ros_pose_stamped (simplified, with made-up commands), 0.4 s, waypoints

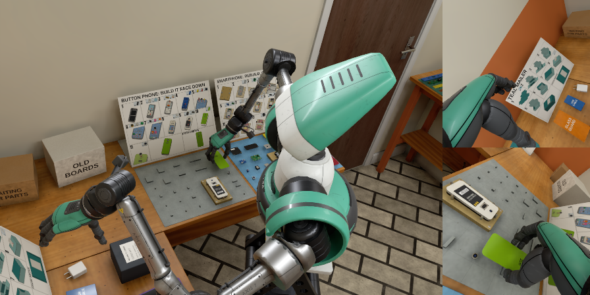R 237 -528 872, -1 0 -100, 83 55 -1, 46, tips 15 16 125, 24 76 126, 6 76 125, -10 40 63, -21 40 57. L 530 276 1293, 0 0 -100, -100 0 0, 96, tips 15 12 123, 21 -106 124, 4 -106 125, -13 -107 122, -28 -104 102. Base. Camera 237 854 2098, 0 -76 -64, -99 -9 11
right_pose: {position: {x: 0.2368, y: -0.5275, z: 0.8721}, orientation: {x: -0.474, y: -0.880, z: 0.004, w: 0.003}}
right_gripper: {position: 0.0457}
right_thumb: {thumb_x: 0.0148, thumb_y: 0.0156, thumb_z: 0.1247}
right_index: {index_x: 0.0240, index_y: 0.0763, index_z: 0.1257}
right_middle: {middle_x: 0.0061, middle_y: 0.0763, middle_z: 0.1254}
right_ring: {ring_x: -0.0097, ring_y: 0.0402, ring_z: 0.0633}
right_little: {little_x: -0.0212, little_y: 0.0398, little_z: 0.0570}
left_pose: {position: {x: 0.5301, y: 0.2762, z: 1.2929}, orientation: {x: 0.707, y: -0.707, z: 0.000, w: 0.000}}
left_gripper: {position: 0.0960}
left_thumb: {thumb_x: 0.0151, thumb_y: 0.0120, thumb_z: 0.1231}
left_index: {index_x: 0.0211, index_y: -0.1057, index_z: 0.1242}
left_middle: {middle_x: 0.0040, middle_y: -0.1062, middle_z: 0.1253}
left_ring: {ring_x: -0.0125, ring_y: -0.1069, ring_z: 0.1215}
left_little: {little_x: -0.0281, little_y: -0.1044, little_z: 0.1022}
base: {forward: 0.0000, left: 0.0000, turn_left: 0.000}

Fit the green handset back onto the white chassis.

right_pose: {position: {x: 0.2331, y: -0.4297, z: 0.8766}, orientation: {x: -0.474, y: -0.881, z: 0.007, w: 0.007}}
right_gripper: {position: 0.0421}
right_thumb: {thumb_x: 0.0158, thumb_y: 0.0186, thumb_z: 0.1247}
right_index: {index_x: 0.0238, index_y: 0.0755, index_z: 0.1255}
right_middle: {middle_x: 0.0061, middle_y: 0.0750, middle_z: 0.1253}
right_ring: {ring_x: -0.0098, ring_y: 0.0402, ring_z: 0.0632}
right_little: {little_x: -0.0210, little_y: 0.0399, little_z: 0.0570}
left_pose: {position: {x: 0.5301, y: 0.2763, z: 1.2929}, orientation: {x: 0.707, y: -0.707, z: 0.000, w: 0.000}}
base: {forward: 0.0000, left: 0.0002, turn_left: 0.000}
